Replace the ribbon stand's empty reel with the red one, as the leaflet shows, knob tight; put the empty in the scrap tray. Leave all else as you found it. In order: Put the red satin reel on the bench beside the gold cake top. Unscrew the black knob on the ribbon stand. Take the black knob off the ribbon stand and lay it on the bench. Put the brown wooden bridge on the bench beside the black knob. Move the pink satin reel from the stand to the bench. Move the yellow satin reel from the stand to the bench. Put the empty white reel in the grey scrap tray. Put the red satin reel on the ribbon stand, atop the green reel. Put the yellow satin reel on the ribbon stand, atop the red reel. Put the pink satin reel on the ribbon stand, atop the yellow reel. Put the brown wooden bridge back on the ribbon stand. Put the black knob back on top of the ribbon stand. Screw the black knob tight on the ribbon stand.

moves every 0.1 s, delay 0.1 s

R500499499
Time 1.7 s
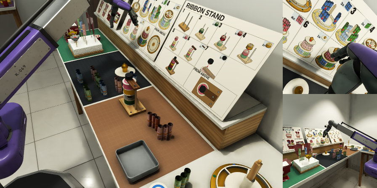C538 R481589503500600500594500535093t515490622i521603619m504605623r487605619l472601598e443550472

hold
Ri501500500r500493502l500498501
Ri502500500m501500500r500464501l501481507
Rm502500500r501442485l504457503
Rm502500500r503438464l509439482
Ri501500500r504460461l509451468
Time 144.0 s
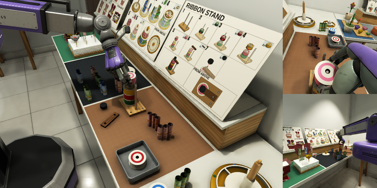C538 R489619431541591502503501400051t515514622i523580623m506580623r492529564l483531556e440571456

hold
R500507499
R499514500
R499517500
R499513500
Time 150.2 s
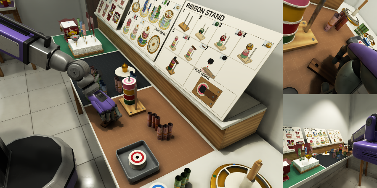C538 R470653404500600501583500444025t516517607i516577606m506536587r491532578l482532570e422593422

R499510500t501507498i501495498m500499499r500499498l500500499
R500508500t500501500i500499500m501500500r500500499l500501501
Rt500500499m500500501
Rt500499500m500501501
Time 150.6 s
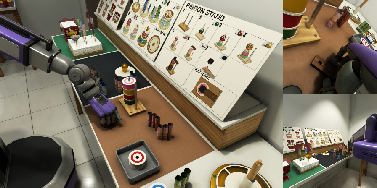C538 R470656404500600500583500444019t517521605i517574605m507536586r491531578l482532570e422596422

R499500500l500500501
hold
Rt500501499i500499500
Rt500505499i500495500
hold
Rt500504499
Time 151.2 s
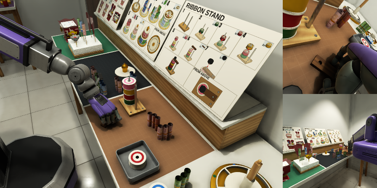C538 R469656404500600500583500444016t517523604i517573605m506537587r491532578l482532570e422596422

Rt501503500i501495500
hold
Rt501502500i501496500
Rt500502500i500496500
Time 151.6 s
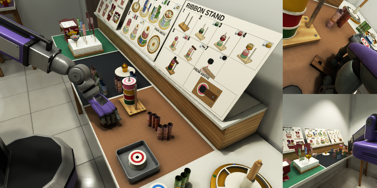C538 R469656404500600500583500444010t518527604i518568605m506537587r491532578l482532570e422596422

Rt500503500i500496500
Rt500499499i500499499m500499499
Rt500502498i501497498m500498496r500499496l501499497
Rl502499496
Rt500504499i500496499m500498496r500499496
Ri500496499m500498496r500499496l502500496
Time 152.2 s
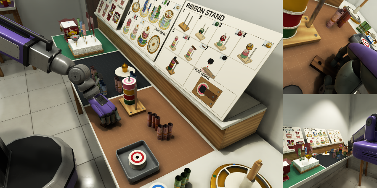C538 R469657404500600500583500444008t518528603i518566604m506535584r491531576l482531568e422596422

Rm500498496r500499496l501499496
Rm500499496r500499496
R500497499m500499496r500499496l501500496
R500492499500499500500m500499496r500499496
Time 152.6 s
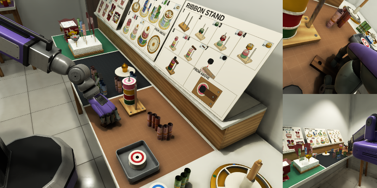C538 R469657404500600500583500444006t518529604i518566605m506533580r492530572l483530563e422596422

R500482500500495500500
R499471500500490500500m500500497r500499496l500500498
R499460499500485500500
R499453499500481500500
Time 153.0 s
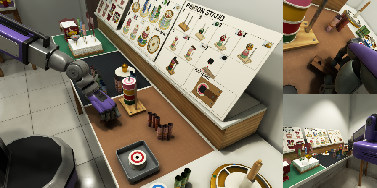C538 R469650404500600500586500450006t518529604i518566605m506532576r492529569l483531560e421591421

R500449500500479499500m500500498r500501498
R501448501500478499500
R504451503501478500500
R508457506501478500500r500500498
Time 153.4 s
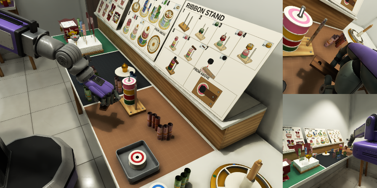C538 R469631404500600500597500475006t518529604i518566605m507532573r492529567l483531558e419575416

R514465512501478500500
R520474517500478500500
R526483521500479500500
R531490525501479500500
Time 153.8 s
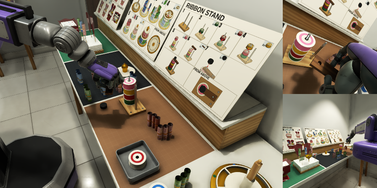C538 R474616408500600500600500505006t518529604i518566605m507532573r492529566l483531558e424563412

R535496529501479500500
R537499530501479500500
R531504525501482500500
R521511516501487500500
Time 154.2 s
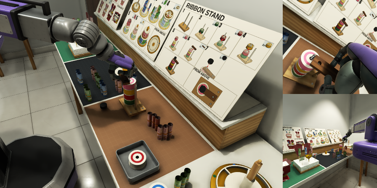C538 R488614419500600500594500533006t518529604i518566605m507532573r492529566l483531558e439561413

R510512509500493500500
R504507504500497500500
hold
hold
